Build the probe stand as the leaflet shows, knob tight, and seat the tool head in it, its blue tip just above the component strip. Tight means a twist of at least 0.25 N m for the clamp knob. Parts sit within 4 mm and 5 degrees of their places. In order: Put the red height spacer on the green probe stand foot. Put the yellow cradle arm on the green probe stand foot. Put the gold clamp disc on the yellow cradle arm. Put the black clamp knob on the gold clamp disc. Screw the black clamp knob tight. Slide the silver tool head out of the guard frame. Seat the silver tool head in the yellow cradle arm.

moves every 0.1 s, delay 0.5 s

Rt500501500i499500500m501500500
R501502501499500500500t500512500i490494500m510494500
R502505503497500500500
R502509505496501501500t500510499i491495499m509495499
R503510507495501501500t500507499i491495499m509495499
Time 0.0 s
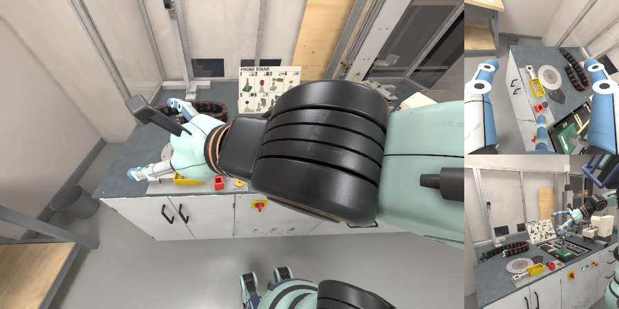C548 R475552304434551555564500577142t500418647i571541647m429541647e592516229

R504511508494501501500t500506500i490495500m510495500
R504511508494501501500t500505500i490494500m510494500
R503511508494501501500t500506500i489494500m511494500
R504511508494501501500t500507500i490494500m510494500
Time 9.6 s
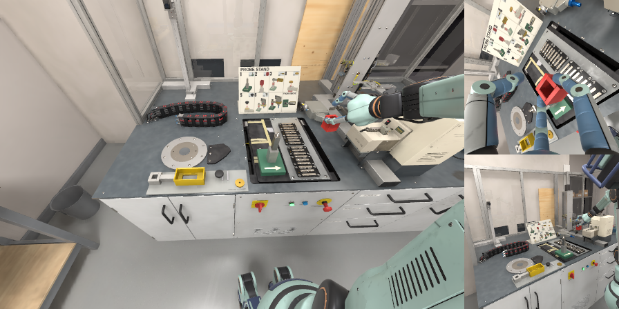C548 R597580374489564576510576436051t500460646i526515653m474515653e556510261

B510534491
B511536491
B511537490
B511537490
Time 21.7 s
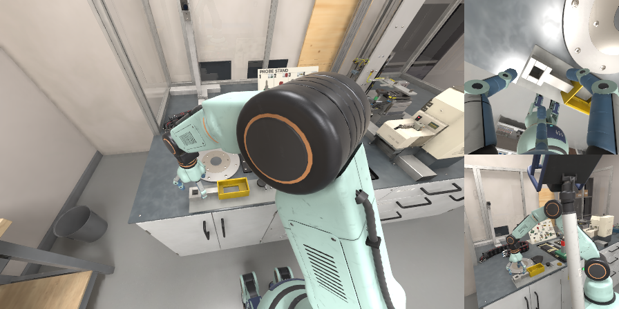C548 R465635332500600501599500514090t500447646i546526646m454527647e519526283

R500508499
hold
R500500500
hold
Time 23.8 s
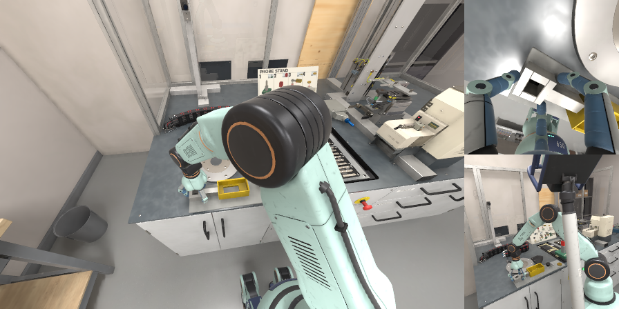C548 R465650332500600500599500515066t500453647i532518647m467519647e514532288

Rt500505499i495496498m505497498
Rt500516497i482489492m517490492
Rt500526494i471483485m528484485
Rt500529492i473482484m529481482
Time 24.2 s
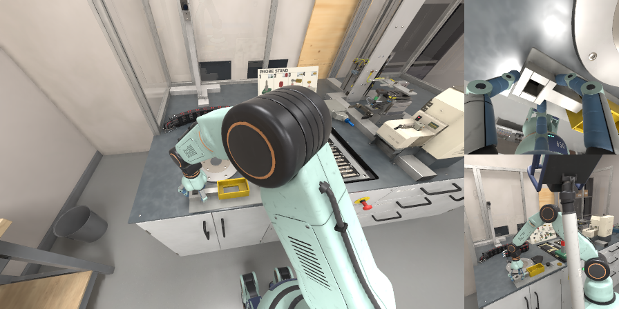C548 R465650333500600500599500515059t500453647i528517647m473516647e514532288

Rt500531490i478481486m519481487
Rt500531491m518481488
Rt500530492i479481487m517480488
Ri479480487m517479488
hold
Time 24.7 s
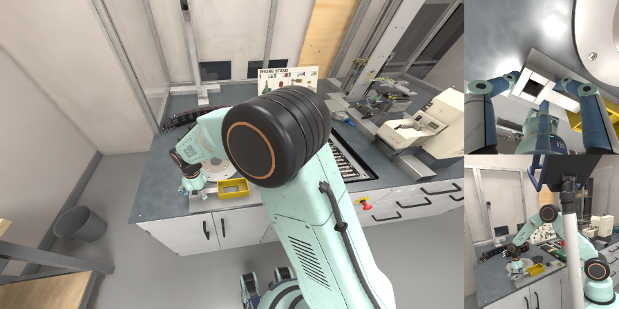C548 R465650332500600500599500515045t500455646i519515644m484515643e514532288

hold
R499500500t500530491i480479486m516478487
hold
R499500500i481479486
Ri482479487m515478488
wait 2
R499490500i483479487m514478488
R500480500
R506469502m513477488
R514461504i485479488
R525462508
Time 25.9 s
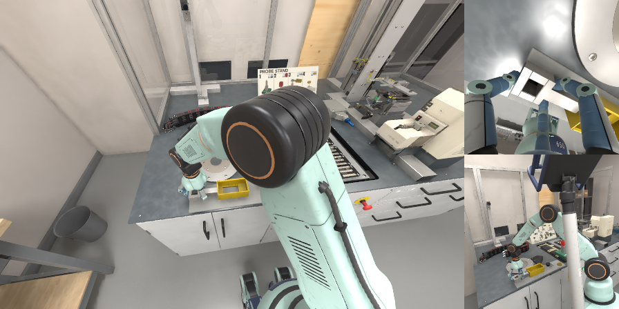C548 R465650333500600500599500515044t500454646i519514644m483513644e514532288

R536468512500500498500
R542472514i487479488m513478488
R544472514
R545472514500500497500
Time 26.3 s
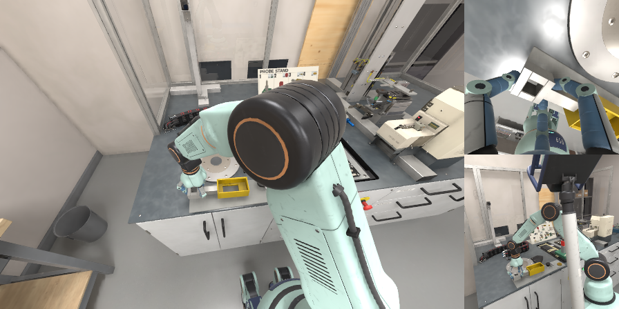C548 R466643333499600500599501515045t500453646i518513645m482512645e517528285

R545473514i488478489m512477489
R544473514
R544473514
R544474514500501497500
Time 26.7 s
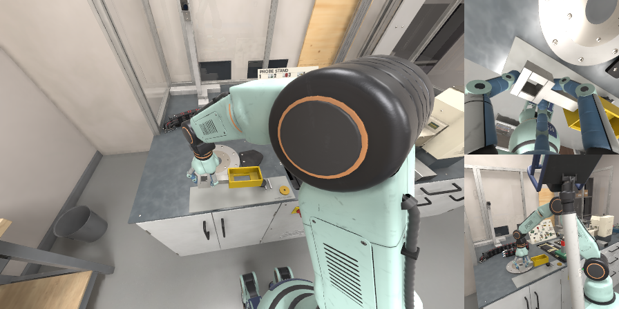C548 R480628337499600501599501515045t500453646i518513645m482512645e528521281

R544473515i489478489m511477488
R544473515
R544473514
R543474514500500497500
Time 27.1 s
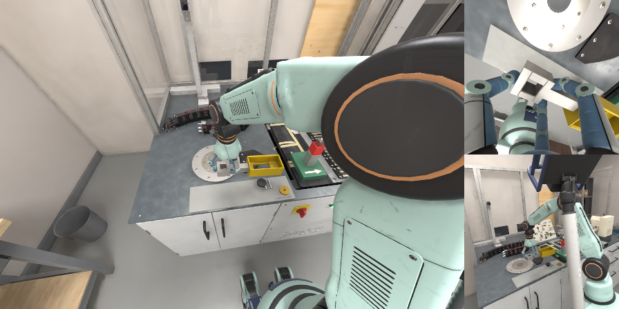C548 R500617343500600500599500515045t500453646i518513645m482512645e538516276

R544474514
R546475515
R547477515501500497500
R548483515
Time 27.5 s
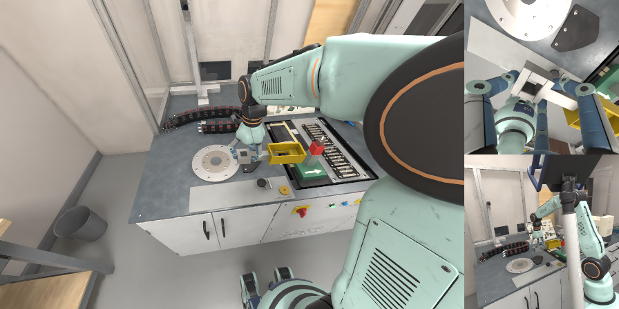C548 R519606350500600500599500514045t500452646i518512645m482511645e544514272

R549489515500500497500
R551494516
R551498517
R551501516501500497500
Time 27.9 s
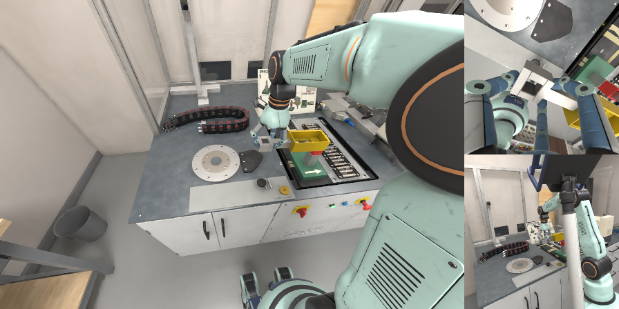C548 R538595355501600500599499514045t500452646i518512645m482511645e549513272

R551502516
R550502515
R550503516500500497500i490478490m511478489
R544507514
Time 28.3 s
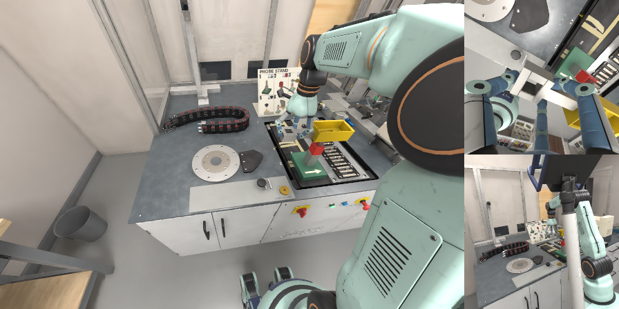C548 R560590362502600500599498514045t500452646i518512645m482511645e553515277

R536511512
R526511508
R517508505
R508504502
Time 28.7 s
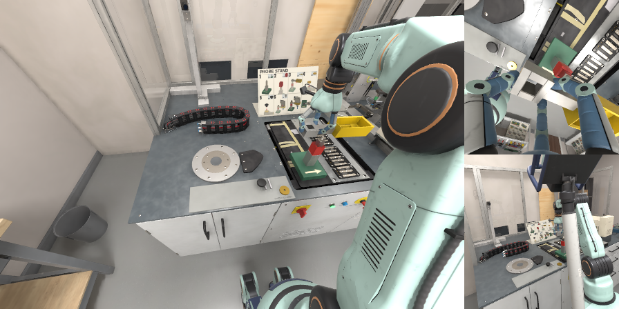C548 R582591369503600501599497514045t500452646i518512645m482511645e560520286

hold
hold
R499498500501500497500
R500498500
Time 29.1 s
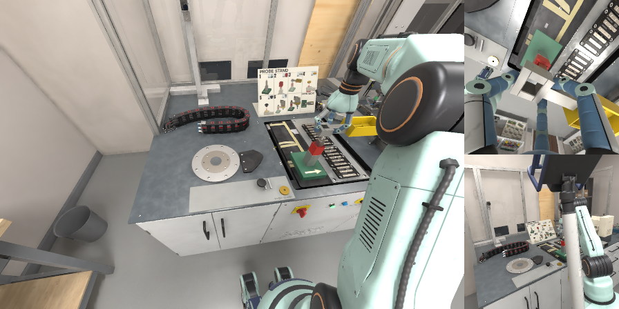C548 R598595374504600500599496514045t500452646i519512645m482511645e567526293

hold
hold
hold
R500501499500500498500
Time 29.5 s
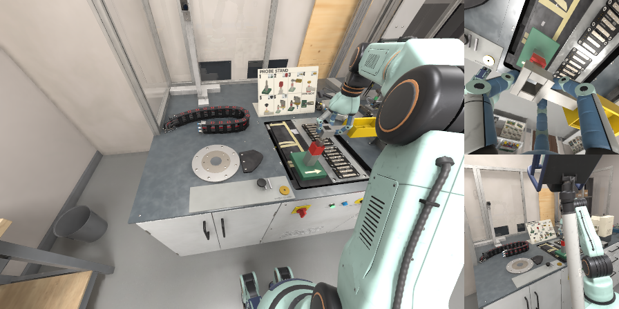C548 R600597375504600500599496514045t500452646i519512645m482511645e568527294

R500503499
R501504500500499498500
R501504500
R501504499500499498500
R501504499
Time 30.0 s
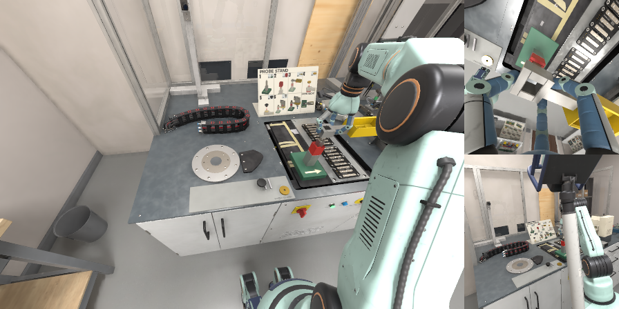C548 R600597375505600501599495514045t500452646i519512645m482511645e567527294

R501503499500499498500
R501504500
R500504500500500498500
R500504499
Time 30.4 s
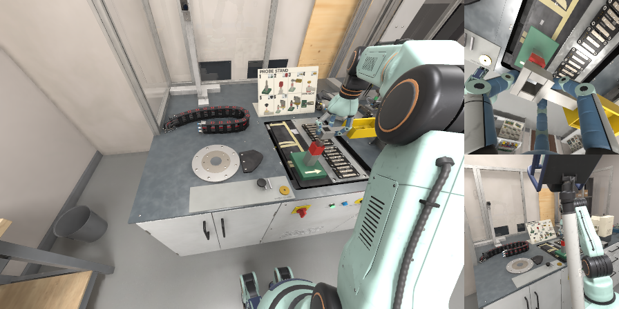C548 R601599375506600501599494515045t500452646i519512645m482511645e567527294

R500504499500500498500
R501504500
R500503500
R500503500
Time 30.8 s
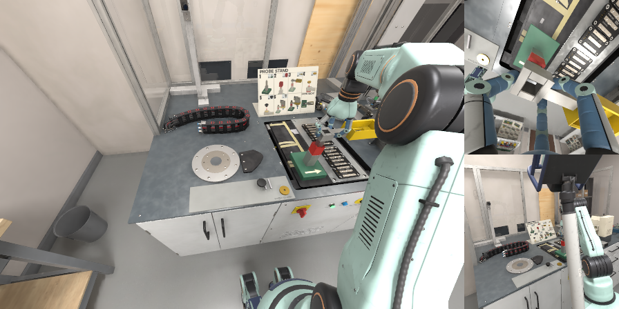C548 R601601375507600500598493516045t500452646i519512645m482511645e568527294

R500504500
R500505499
R500504499
R500503500
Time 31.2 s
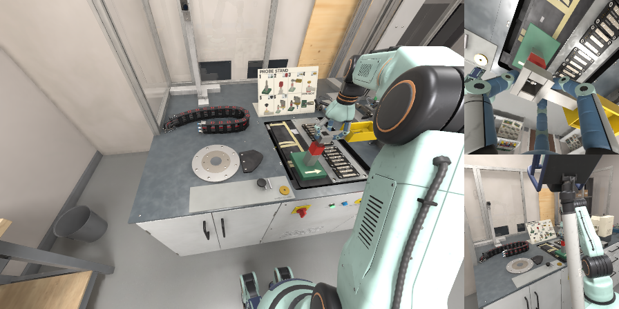C548 R602604375507600500598493516045t500452646i519512645m482511645e568528295

R500504500
R500504500
R500504500
R500504500
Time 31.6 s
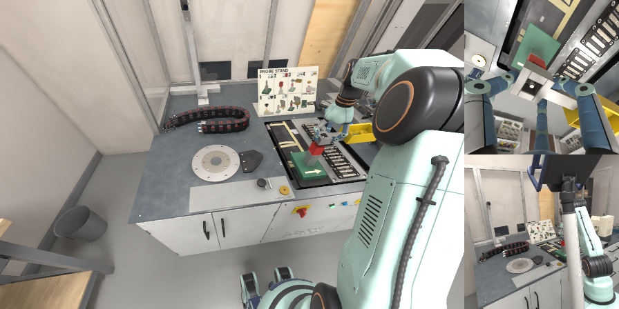C548 R602606375507600500598493516045t500452646i519512645m482511645e568528295

R500504499
R500504499
R500504500
R500503500
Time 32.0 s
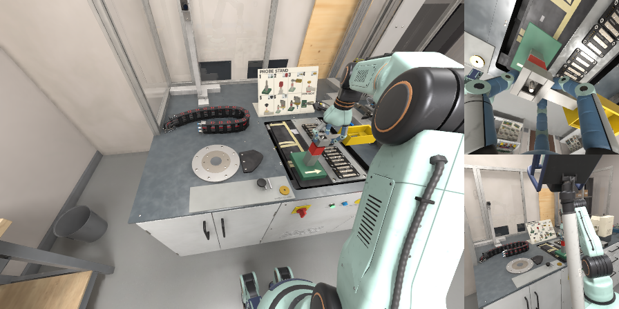C548 R602609375507600500598493516045t500452646i519512645m482511645e568528296

hold
R500502500
hold
hold
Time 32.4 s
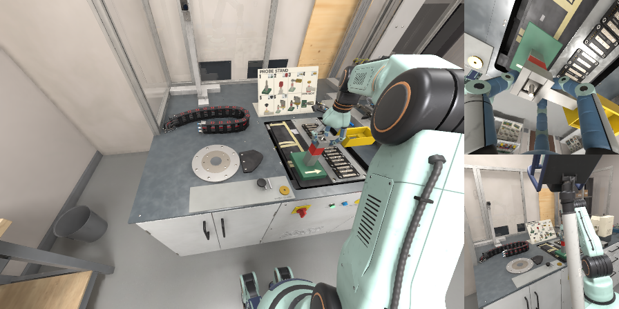C548 R602611375507600500598493516045t500452646i519512645m483511645e568529296

R500503500500499499500t500526494i489480490m510481490
Rt500520498i496489497m503490497
R500503500500500499500t500500504i520508506m479508506
Rt500477504i543521505m463518507
Rt500470501i548526501m457524503
Rt500475498i534521496m468520497
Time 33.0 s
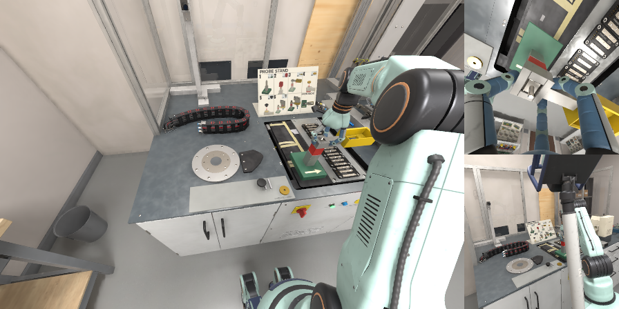C548 R602612375507600500598493516045t500452646i519512645m483511645e568529297

Rt500487497i517512495m478514494
Rt500493498
Rt500495498
Rm498502499
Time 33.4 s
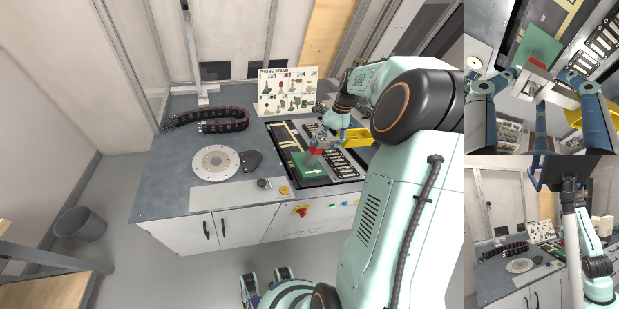C548 R602613375507600500598493517092t500439651i546524652m458522653e568529297

R500496500t500509499i493496499m507497499
R500485500t500513500i490494500m510495500
R500474500t500512500i491495499m510495500
R499464499501500500500t500509500i491495499m509494500
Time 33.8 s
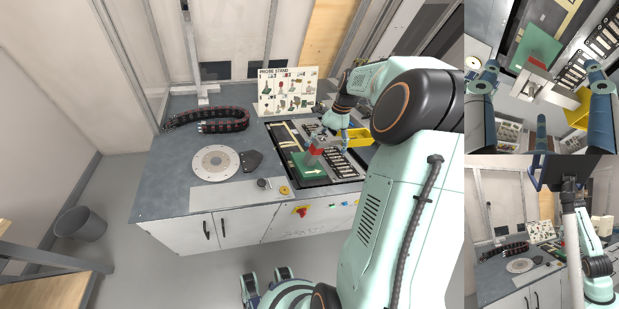C548 R602613375507600500598493517142t500418647i570541647m430540647e568529296

R496465496504500499500t500506500i491495500m509494500
R490477490508499499500t500505500i490494500m509494500
R485493485512498498500t500505500i490494500m510495500
R482502483515498498500t500507500i490494500m510495500
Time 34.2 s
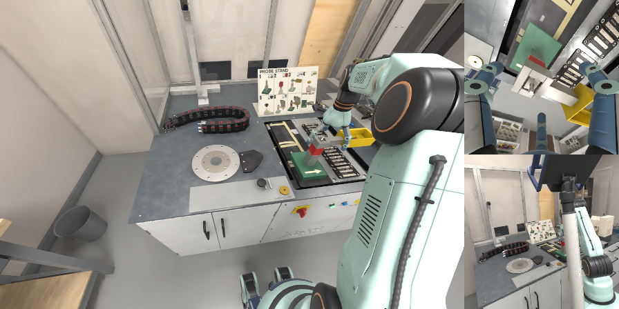C548 R602608375508600500598493517128t500428647i562536647m438536647e568528296

R482506482516498498500t500508500i490494500m510495500
R481508482516498498500t500508500i490494498m510494499
R481509481516498498500t500508500i490494494m510494494
R481509481516498498500t500508500i490494490m510494490
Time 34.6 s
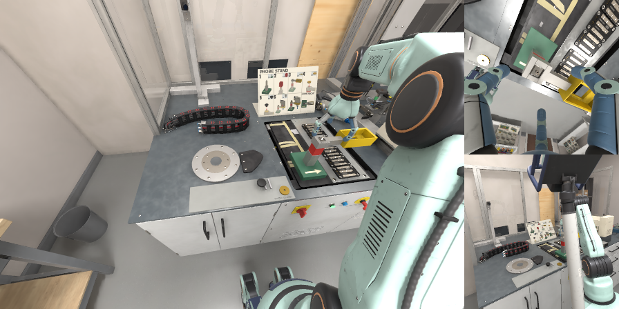C548 R599597372509599509598490517106t500436647i551530647m448529647e565523289

R480512480514498498500t500508500i495497494m505497494
R476520477510498499500t500511494i496498494m504498494
R473528475504498500500t500512491i498499497
R473534476495499502500t500510492i498499498m502499498
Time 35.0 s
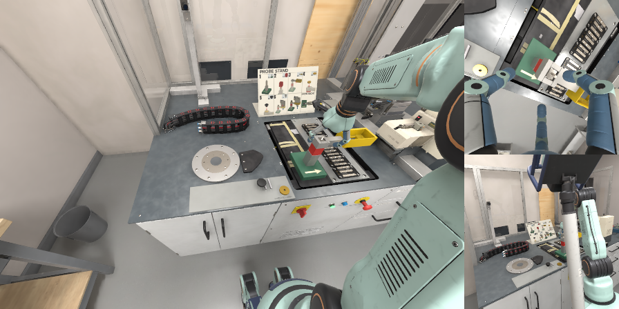C548 R591600365511594533597482517081t500445647i539522646m461523646e558513271

R476536480487499503500t500507500i492495496m508495496
R479537483483499504500t500498502i501500500m500500499
R481535484482499504500t500500496i502501500m498501500
R481535484482499504500i504502502
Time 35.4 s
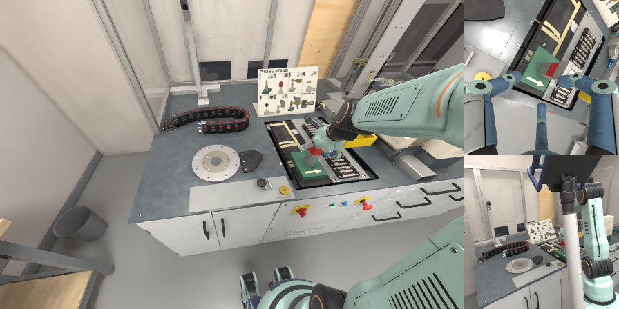C548 R581607356512586549596477516059t500458644i530518637m469518637e552509256

R482534485483499504500t500502496
R483532485484499504500
R485527488486500504500
R488521490489500503500
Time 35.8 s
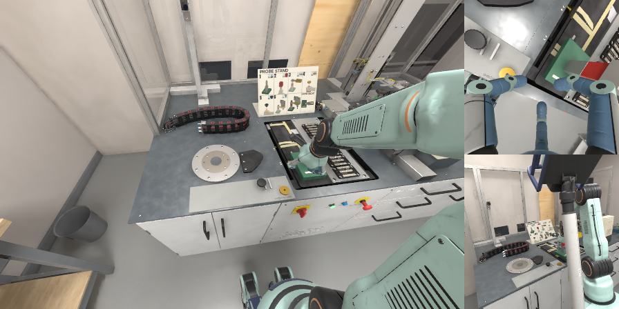C548 R571623347508594533597484521049t500464641i527515634m473516634e552509259

R493514493493500502500
R497506497
hold
R500500500
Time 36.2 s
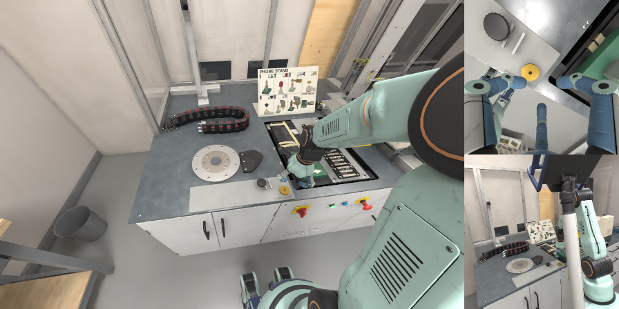C548 R563637340503600509597495524053t500466635i530517636m470517635e553513272

hold
hold
hold
hold
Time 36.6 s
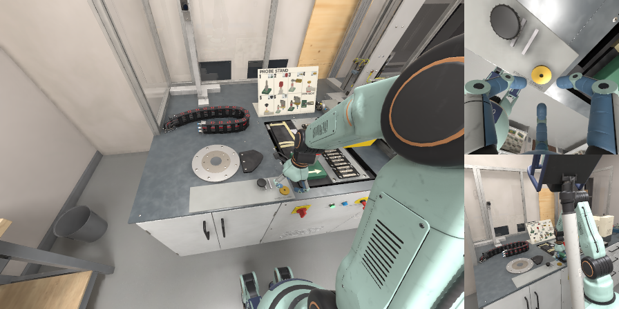C548 R561642338500600500597500524053t500466635i530517636m470517635e553516279

R500501500
R500503500
R500505500499499500500
R499506501
R499506501
R500506500
R500506500
R500505500
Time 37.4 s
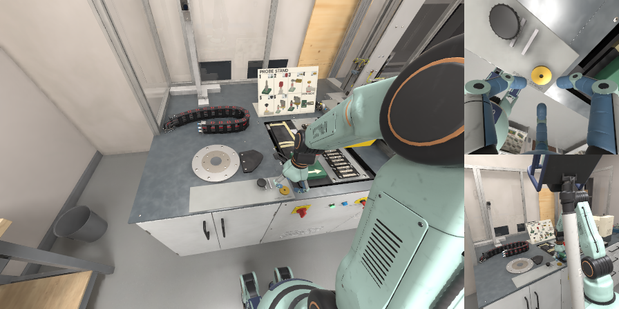C548 R561643338500600500597500525053t500466635i530517636m470517635e554517280

R500505500
R500506500
R500506501
R500505501
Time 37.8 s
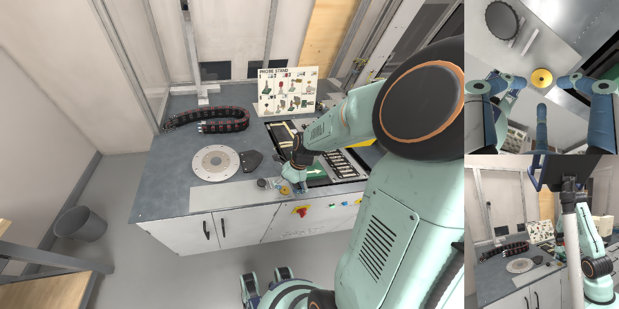C548 R560646338500600500597500525053t500466635i530517636m470517635e554518282

R500506500
R500506500
R500506500
R500505500
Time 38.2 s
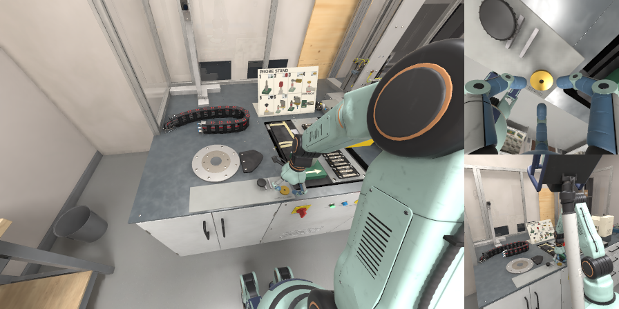C548 R560648338500600500597500525053t500466635i530517636m470517635e554519284

R500505500
R500506500
R500506500
R500506500
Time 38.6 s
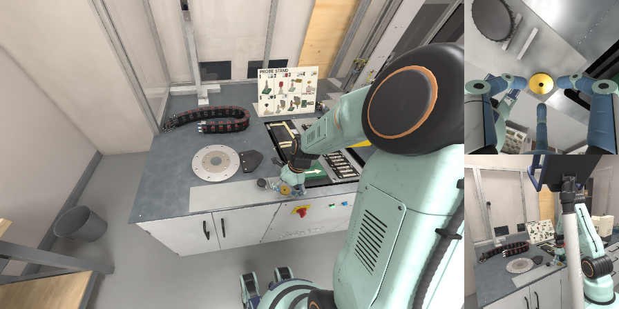C548 R560651338500600500597500525053t500466635i530517636m470517635e554520286

R500506500
R500505500
R500505500
R500506500
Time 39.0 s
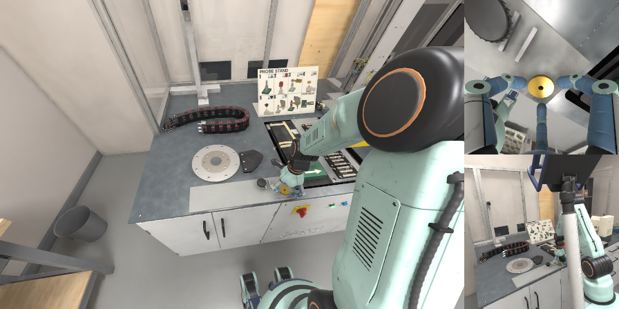C548 R560653338500600500597500525053t500466636i530517636m470517635e554521288

R500500500i500501500
hold
R500500500
hold
